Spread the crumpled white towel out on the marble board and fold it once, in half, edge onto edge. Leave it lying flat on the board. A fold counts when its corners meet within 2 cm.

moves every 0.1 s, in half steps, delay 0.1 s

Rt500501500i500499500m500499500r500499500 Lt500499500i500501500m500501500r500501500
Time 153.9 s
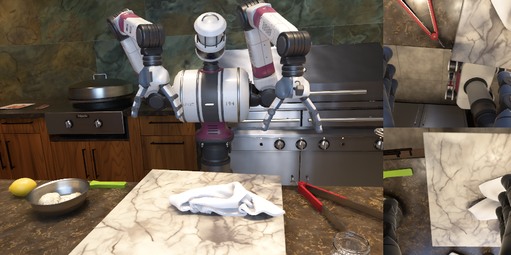C514 R468548488500600500599500484126t500425645i523574647m500574647r477574647e434474558 L569559468500600500401500516126t500576645i523426647m500426647r477426647e555472541

R500500500500498500500t500509500i500491500m500491500r500491500 L500500500500502500500t500491500i500509500m500509500r500509500
R502500499500496500500t500512500i500488500m500488500r500488500e492506494 L499500498500504500500t500488500i500512500m500512500r500512500
R505502496500494500500t500511500i500489500m500489500r500489500e487510488 L497500497500508500500t500489500i500511500m500511500r500511500
R506504495500492500500t500509499i500490499m500490499r500490499e485512486 L496500495500510500500t500491500i500511500m500511500r500511500
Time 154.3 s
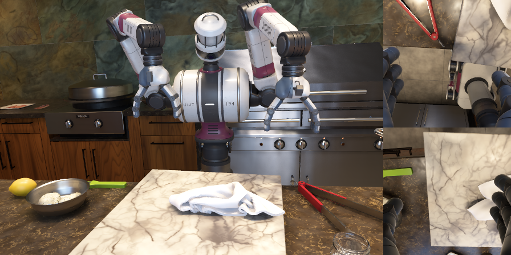C514 R468548488500600500599500485112t500434646i523564647m500564647r477564647e433474558 L569559468500600500402500518113t500567645i523436647m500436647r477436647e555472541

R508504493500490500500t500507499i500489499m500489499r500489499e487512485 L496500495500514500500t500493500i500511500m500511500r500511500
R509504492500486500500t500506500i500489500m500489500r500489500e487514482 L495502494500518500500t500494500i500511500m500511500r500511500
R511506491500484500500t500506500i500488500m500488500r500488500e486516478 L493502492500522500500t500494500i500511500m500511500r500511500
R514508488500482500500t500507500i500487500m500487500r500487500e482522473 L492502491500524500500t500493500i500511500m500511500r500511500
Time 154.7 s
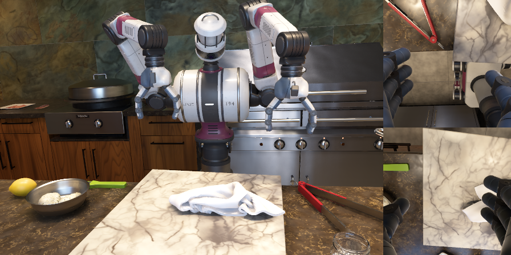C514 R470549487500600500600500494092t500441645i523551647m500551647r477551647e430477554 L568559466500600500404500529093t500559646i523448647m500448647r477448647e557472540

R515510487500478500500t500508500i500488500m500488500r500488500e481526469 L492502491500526500500t500492499i500511500m500511500r500511500
R515512487500476500500t500509500i500488500m500488500r500488500e482530468 L492502488500530500500t500491499i500511500m500511500r500511500
R517512485500474500500t500510499i500495500m500495500r500495500e485530468 L490502485500534500500t500490500i500510500m500510500r500510500
R515512484500472500500t500510500i500495500m500495500r500495500e491528468 L488502486500536500500t500490500i500505500m500505500r500505500
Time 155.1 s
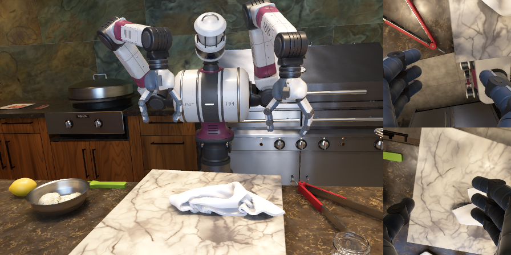C514 R473551484500600500599500511071t500449645i523537647m500537647r477537647e426482548 L566560464501600500413500549072t500551645i523461647m500461647r477461647e559472539

R517512483499472498500t500511500 L488502486500536500500t500490500i500504500m500504500r500504500
R518514484500472500500t500510500 L488504486500536500500t500490500
R518514484500472500500t500503500i500497500m500497500r500497500 L487504485500536500500t500500499
R517514483500472500500t500512498i500492499m500492499r500492499 L488504484500536500500t500493499i500505499m500505499r500505499
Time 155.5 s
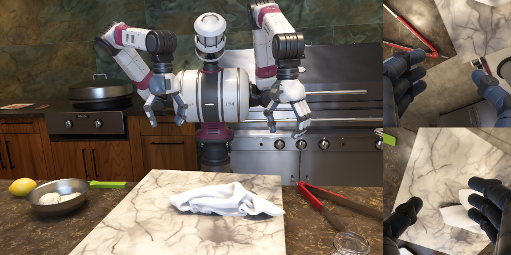C514 R477553480500600500595500531057t500460645i523534647m500534647r477534647e426487542 L563560461501600500429500570057t500540645i523466647m500466647r477466647e562473536

R514516482500472500500t500503500i500499500m500499500r500499500 L487504485501536502500t500496500i500500499m500500499r500500499
R515516484500472500500t500512498i500496499m500496499r500496499 L487504485500536503500t500493499i500503499m500503499r500503499
R515516484499472498500t500499500i500504500m500504500r500504500 L487506485498536501500t500498500i500498500m500498500r500498500
R515516484499472498500 L487504485500536500500t500499500
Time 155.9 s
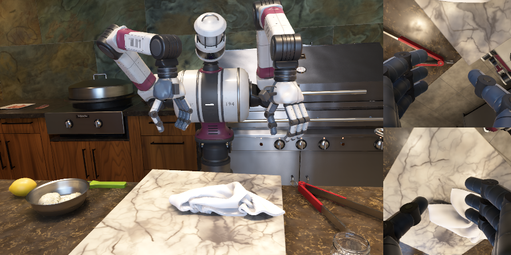C514 R480557477500600500586500551045t500468644i523530646m500530646r477530646e428490537 L560561458500600500451500587051t500536645i523468646m500468646r477468646e566474532

R514516485500470500500t500496501 L484504485500536500500
R515516484500470500500 L485506483500536500500
R514518482500472500500 L487506485500536500500
R512518484500472500500 L485506486500536500500
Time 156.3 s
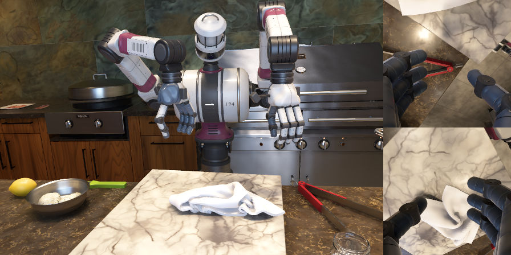C514 R483560473500600500573500568051t500465645i523534646m500534646r477534646e430494532 L557562454501600500476500597052t500536645i523466646m500466646r477466646e568476529

R511518485500470500500 L485504483500534500500
R512518484499470498500 L484506482500534500500
R512518484499470498500 L484508482500536500500
R511520482500470500500 L484506482498536501500
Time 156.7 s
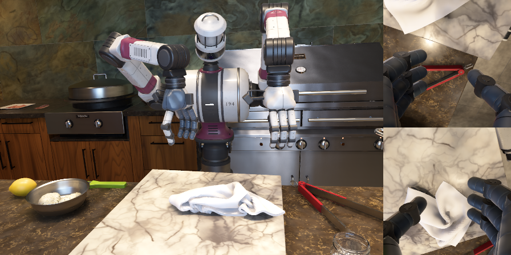C514 R485564470500600500556500583052t500464645i523534646m500534646r477534646e432498528 L554563451501600500502500600052t500536645i523466646m500466646r477466646e570478525

R511520482498470501500 L484506482498536501500
R512522484498470501500 L484508482500536500500
R511522485500470500500 L483508483500536500500
R511522485500470500500 L484508482500536500500
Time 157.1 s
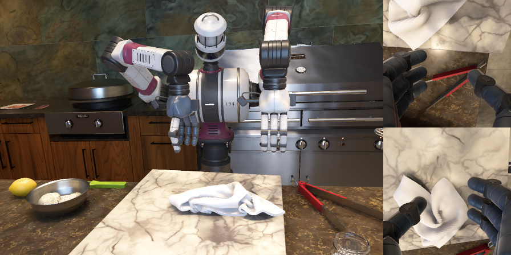C514 R488569466500600500536500593052t500464645i523534646m500534646r477534646e434502524 L550565447501600500529500596052t500536645i523466646m500466646r477466646e571481520

R512522484499470498500 L483508480500536500500
R512522484499470498500e517512485 L483508480500536500500
R510522484500472500500 L481510482500536500500
R510522484500472500500 L484510482498534501500
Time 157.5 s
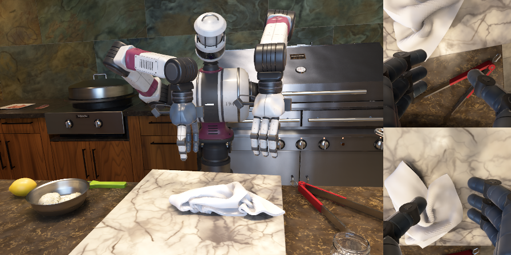C514 R490573462500600500515500599052t500464645i523534646m500534646r477534646e436505521 L546567443501600500553499585052t500536645i523466646m500466646r477466646e572485515

R509522486500474500500 L485510483498530501500
R508520488500478500500 L485508483500528500500
R505516490499480498500 L487506488500524500500
R505514490499482498500 L489506488500520500500
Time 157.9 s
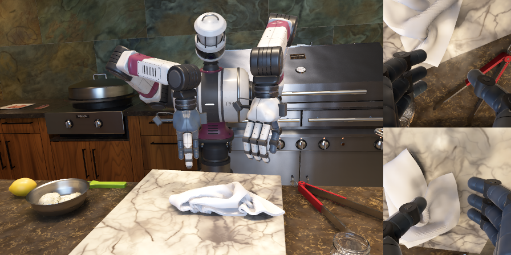C514 R492578459500600500496500600052t500464645i523534646m500534646r477534646e439509518 L543568440500600500571500570052t500536645i523466646m500466646r477466646e572489511

R503512492498486501500 L492506491500518500500
R503512492498488501500 L493506492500516500500
R502508496500490500500 L495504494500512500500
R502506499500494500500 L495502494500508500500
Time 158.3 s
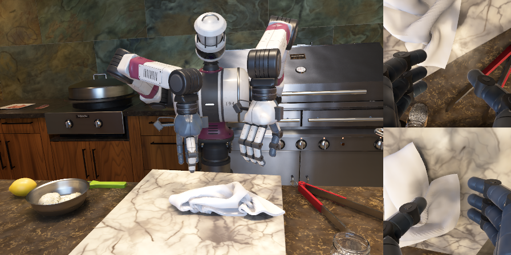C514 R493580458500600500486500599052t500464645i523534646m500534646r477534646e440512516 L541570438500600500579500561052t500536645i523466646m500466646r477466646e571491509

R502504499500496500500
hold
hold
Rt500501500m500500501r500500501 Li500501500m500501500r500501500
R502504499t500505500i500495501m500495501r500495501 L500506494500502500500t500495500i500505500m500505500r500505500
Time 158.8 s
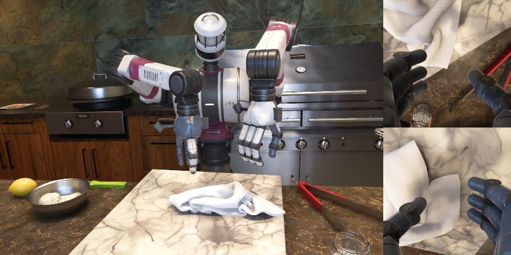C514 R493581457500600500483500599052t500464645i523534646m500534646r477534646e440512516 L541570437500600500581500559052t500536645i523466646m500466646r477466646e571492508

R504508499500498500500m500495500r500495500 L501512489500506500500
R507512499500496500500t500505500i500495500m500495500r500495500 L503524482500510500500
R510516499500494500500t500504499i500499499 L504532475500514500500i500501500m500501500r500501500
R511522501500492500500t500509498i500496499m500495499r500495499 L505538472500518500500t500491498i500504499m500504499r500504499
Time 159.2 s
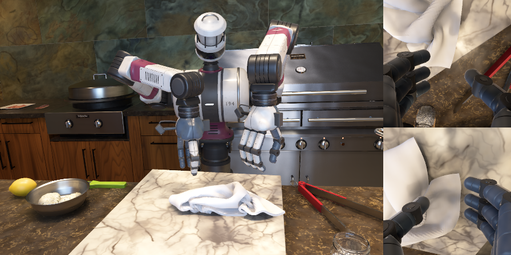C514 R494583457500600500481500598043t500469645i523529647m500529647r477529647e441513515 L541573435500600500584500554044t500532645i523471646m500471646r477471646e571495506

R510524499500492500500t500503500i500498500m500498500r500498500 L506542471498518501500t500497500i500501500m500501500r500501500
R510526499500492500500t500500501i500499501m500499500r500499500 L504544475498518501500t500492498i500504499m500504499r500504499
R510528499500492500500t500497501m500501500r500501500 L503546479500516500500t500502501i500500501m500500501r500500501
R506530500500494500500i500501500m500501500r500501500 L500546484500514500500
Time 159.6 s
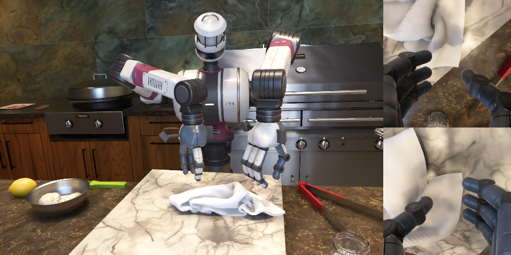C514 R496588457500600500475500597037t500472645i523528647m500527647r477527647e442516514 L542582429500600500590500543035t500526644i523473646m500473646r477473646e571502500

R503530500500496500500 L498546489500510500500
R501532502 L499548493498506501500i500499500m500499500r500499500
R501532502 L500548494497504500500
R500532500 L502546499
